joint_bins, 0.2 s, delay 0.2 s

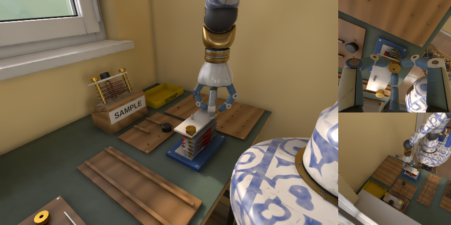R joints -40 27 -66 135 41 41 130, 357 -96 90, 0 0 -100, -99 12 0, 33, tips 0 -24 132, 21 12 132, -22 13 132. Torso joints 505. Base. Camera 149 348 365, 56 -67 -49, -78 -62 -5

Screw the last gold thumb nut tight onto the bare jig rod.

146 117 151 128 108 121 57 60 128 128 128 128 128 128 128 128 128 128 128 128 128
